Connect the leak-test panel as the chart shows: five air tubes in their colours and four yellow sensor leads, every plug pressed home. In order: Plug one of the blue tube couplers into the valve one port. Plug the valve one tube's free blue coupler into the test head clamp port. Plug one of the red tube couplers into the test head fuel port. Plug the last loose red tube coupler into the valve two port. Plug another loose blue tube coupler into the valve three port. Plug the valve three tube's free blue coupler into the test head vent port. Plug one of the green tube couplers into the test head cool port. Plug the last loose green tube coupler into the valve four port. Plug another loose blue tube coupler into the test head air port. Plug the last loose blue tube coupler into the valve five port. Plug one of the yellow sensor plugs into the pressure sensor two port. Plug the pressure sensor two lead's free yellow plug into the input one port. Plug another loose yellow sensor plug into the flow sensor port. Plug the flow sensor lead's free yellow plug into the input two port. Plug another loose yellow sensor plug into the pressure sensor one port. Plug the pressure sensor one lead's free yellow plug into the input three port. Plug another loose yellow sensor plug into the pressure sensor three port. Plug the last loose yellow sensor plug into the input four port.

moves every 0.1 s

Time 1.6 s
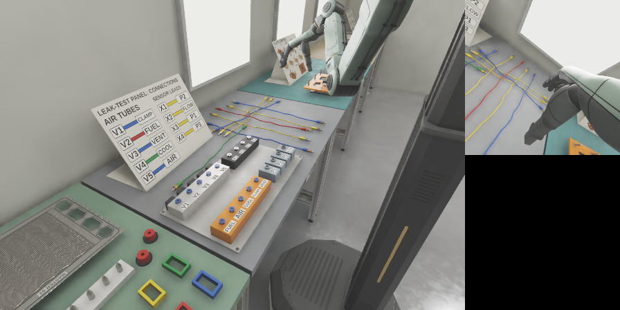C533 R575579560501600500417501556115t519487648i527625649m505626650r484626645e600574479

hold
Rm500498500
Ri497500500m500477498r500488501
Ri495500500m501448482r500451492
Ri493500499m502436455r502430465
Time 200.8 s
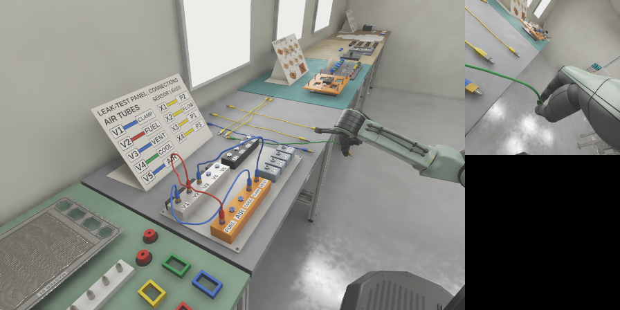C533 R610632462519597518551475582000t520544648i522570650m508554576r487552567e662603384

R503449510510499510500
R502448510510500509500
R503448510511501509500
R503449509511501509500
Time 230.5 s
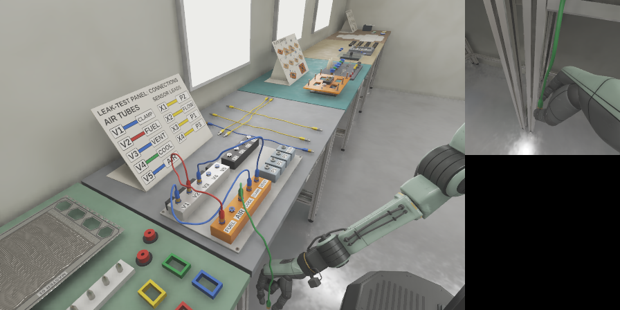C533 R525701351476589461418504557009t520536649i521575650m508553589r487548580e628594372

Rt500504500i501494500
Rt500504500i501494500
Rt500504500i501494500
Rt499504500i500494500
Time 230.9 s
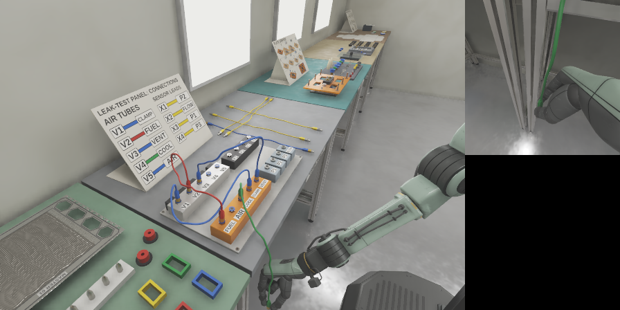C533 R525701351476589461418504557003t520540649i522569651m508553589r487548580e628594372

Rt500504499i500495498
Rt501514495i502485494m500499497r500500497
Rt503524491i504477489m500500496r500500496
Rt503527489i505474488m500500496
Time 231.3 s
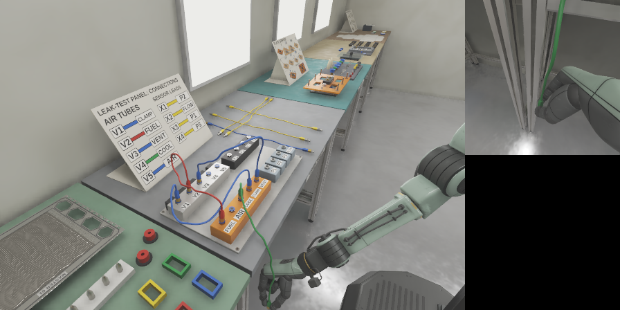C533 R525701351476589461418504557000t519541648i522567650m508553586r487548577e628594372

Rt503527490m500500496r500500496
Rm500500496
Rm500500496r500500497
Rt504527490m500500496r500501497
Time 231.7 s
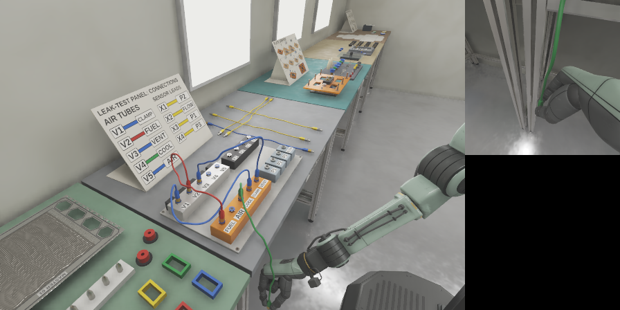C533 R525701351476589461418504557000t519541648i522567650m508553582r487548573e628594372

hold
Rm500500497r500501497
Rm500500497r500501497
R501498499
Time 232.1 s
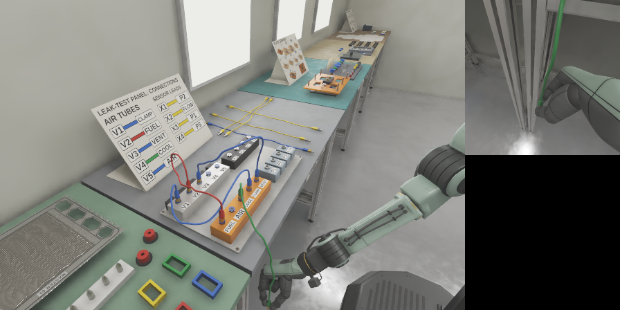C533 R525701351476589461418504557000t519541648i522567650m508553578r487550569e628594372

R504492497500501500500m500501498r500501498
R508485495500502500500
R510481494501502500500
R512477493501503500500
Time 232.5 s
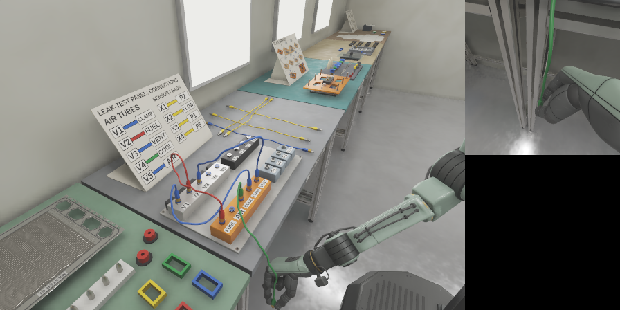C533 R527695349476589462420503559000t519541648i522567650m508554576r487551568e638598373

R513472492500503500500
R514470490500503500500
R516465489501504500500
R519460488501505500500
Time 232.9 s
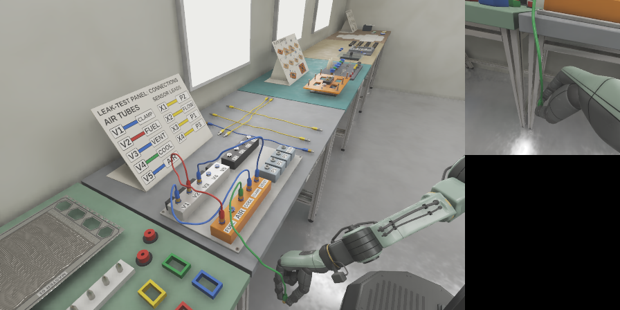C533 R535679344473590465424502565000t519541648i522567650m508554576r487551568e652602374

R521458487501505500500
R521456486501505500500
R518454488501505500500
R513452492501504499500
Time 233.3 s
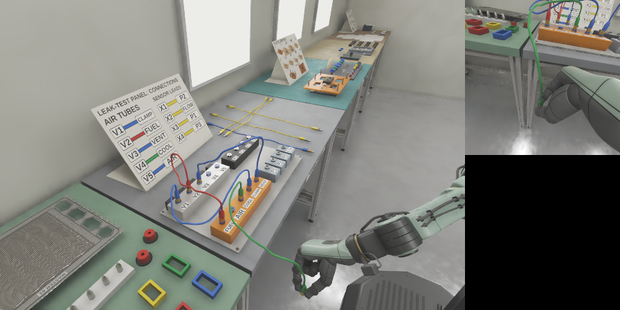C533 R543658339470590469429501571000t519541648i522567650m508554576r487551568e662603376

R505450499501503499500
R496450505
R488451511500501500500
R483453515
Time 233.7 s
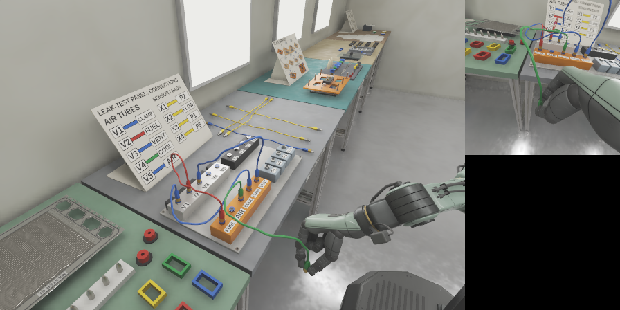C533 R541636343469590470431501573000t519541648i522567650m508554576r487551568e661603376

R481454518t505527490i505475489r500501499
R481454518
R482454517
R482454516
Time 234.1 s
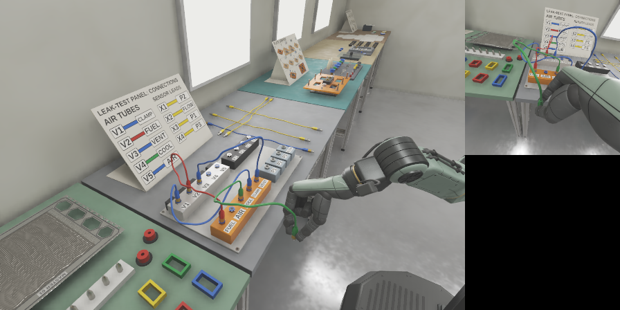C533 R534618350470590470431501573000t519542648i522567650m508554576r487552567e651601374

R481454516
R481454517
R481454518
R482455517
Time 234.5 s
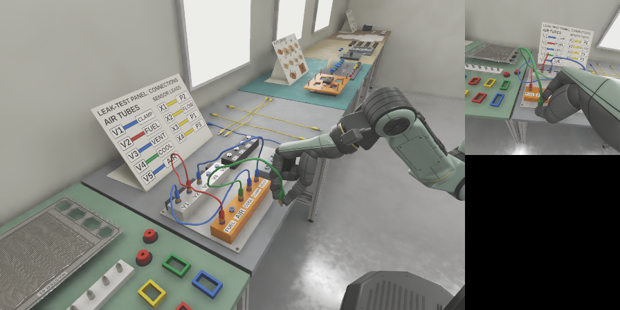C533 R526598357470590470431501573000t519542648i522567650m508554576r487552567e636597372

R481455519
R480457521
R478462526
R475469533
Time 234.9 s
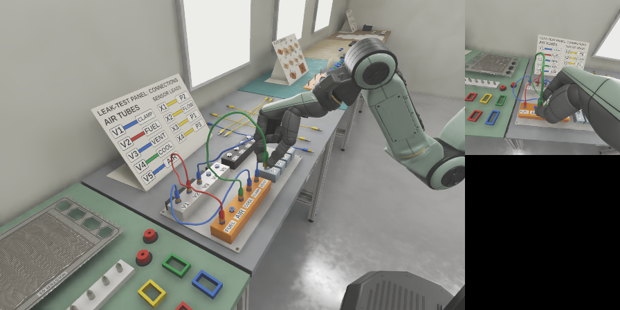C533 R516577369470590470431501572000t519542648i522567650m508554576r487552567e620590373

R474480539
R474491542
R474498544
R474503544
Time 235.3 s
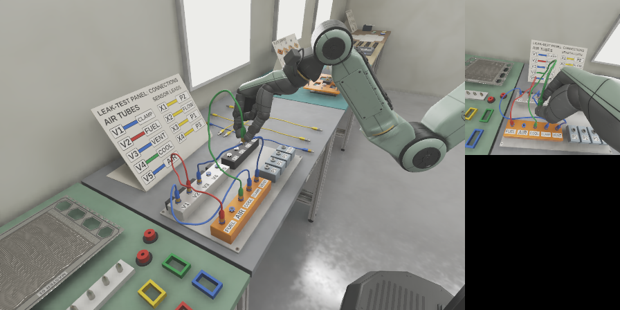C533 R505574388470591470431502572000t519542648i522567650m508554576r487552567e609583382

R476510544500501501500
R479516543500502502500
R482524540500503502500
R485532537500504503500
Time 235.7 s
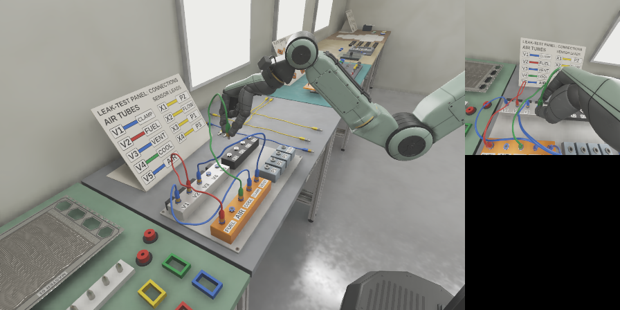C533 R496582407469590470433501574000t519542648i522567650m508554576r487552567e607581391

R488539533499505504500
R491543530499506504500
R493543527499506504500
R493539525499505504500
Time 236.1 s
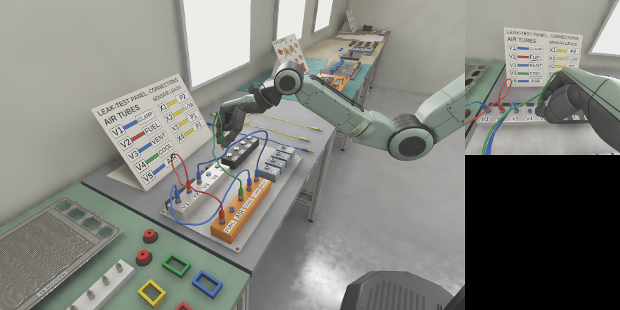C533 R492600421462588471438500579000t519542648i522567650m508554576r487552567e612584395

R495532520500504503500
R497522513500503502500t503527490i505472488
R499512506
R500505502
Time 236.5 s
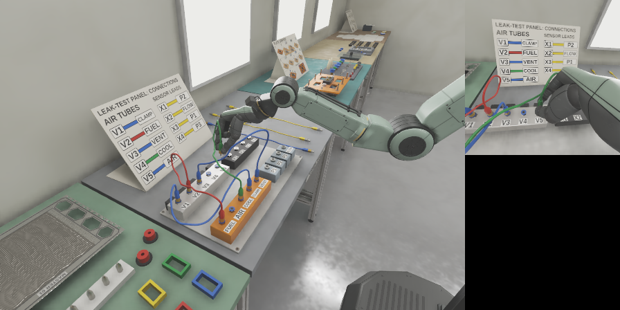C533 R490608426460587472441499581000t519542648i523567650m508554576r487552567e614585397

hold
hold
R500500499
hold
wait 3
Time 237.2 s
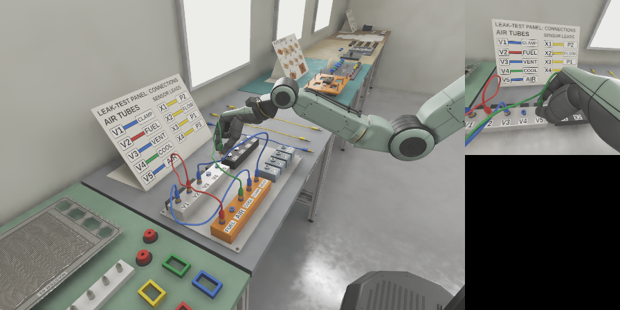C533 R490608426459587472441498581000t518542648i523567650m508554576r487552567e614585396

R489503491
R478507483499500500500
R476511482
R481514485
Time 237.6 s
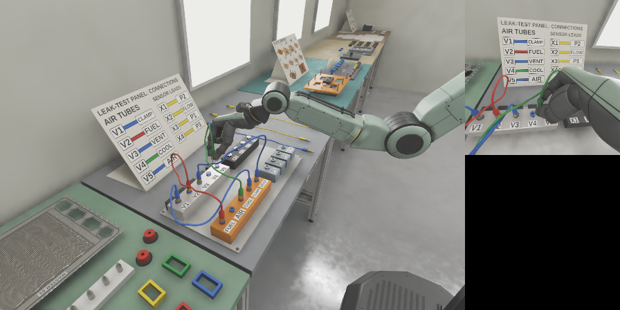C533 R483611420460587471441499581000t518542648i523567650m508554576r487552567e609582395

R489516492
R497517498
R500511500
hold
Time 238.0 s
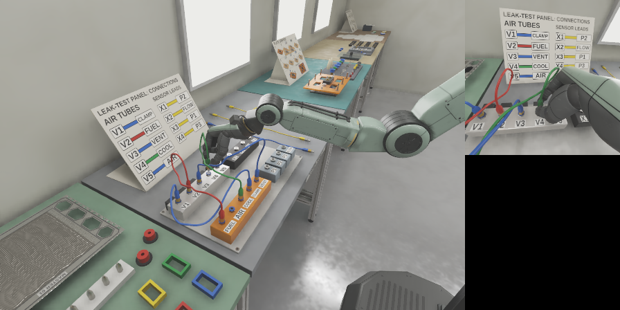C533 R480617418459587471441499581000t518542648i523567650m508554576r487552567e608581394

hold
hold
hold
hold
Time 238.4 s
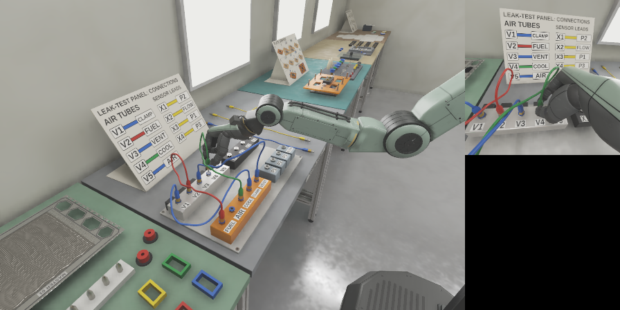C533 R480617418459587471441499581000t518542648i523567650m508554576r487552567e608581394

R500501500500500499500
R500503500
R500504500
R500505500
